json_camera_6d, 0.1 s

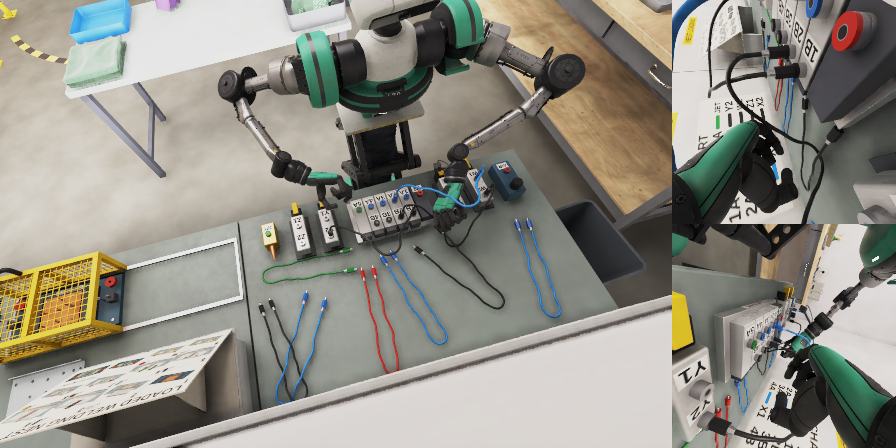R 20 -54 983, 48 88 2, 87 -48 15, 11, tips 18 29 106, 17 65 107, 7 43 74, -10 40 66, -21 39 59. L 363 12 974, 50 84 21, 83 -54 17, 11, tips 18 -28 106, 17 -66 108, 7 -43 74, -10 -40 66, -21 -39 60. Base. Camera 992, -9 -45 -89
{"right": {"position": [0.020, -0.054, 0.983], "rotation": [-0.143, 0.054, 0.988, 0.865, -0.478, 0.151], "gripper": 0.011, "thumb": [0.018, 0.029, 0.106], "index": [0.017, 0.065, 0.107], "middle": [0.007, 0.043, 0.074], "ring": [-0.010, 0.040, 0.066], "little": [-0.021, 0.039, 0.059]}, "left": {"position": [0.363, 0.012, 0.974], "rotation": [-0.259, -0.087, 0.962, 0.825, -0.537, 0.173], "gripper": 0.011, "thumb": [0.018, -0.028, 0.106], "index": [0.017, -0.066, 0.108], "middle": [0.007, -0.043, 0.074], "ring": [-0.010, -0.040, 0.066], "little": [-0.021, -0.039, 0.060]}, "base": [0.000, 0.000, 0.000]}

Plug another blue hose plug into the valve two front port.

{"right": {"position": [0.020, -0.054, 0.983], "rotation": [-0.143, 0.054, 0.988, 0.865, -0.478, 0.151], "gripper": 0.011, "thumb": [0.018, 0.028, 0.106], "index": [0.017, 0.065, 0.107], "middle": [0.006, 0.043, 0.074], "ring": [-0.010, 0.040, 0.065], "little": [-0.020, 0.039, 0.059]}, "left": {"position": [0.356, -0.019, 0.984], "rotation": [-0.156, -0.008, 0.988, 0.885, -0.446, 0.136], "gripper": 0.011, "thumb": [0.018, -0.028, 0.106], "index": [0.018, -0.066, 0.108], "middle": [0.007, -0.043, 0.074], "ring": [-0.010, -0.040, 0.066], "little": [-0.021, -0.039, 0.060]}, "base": [0.000, 0.000, 0.000]}
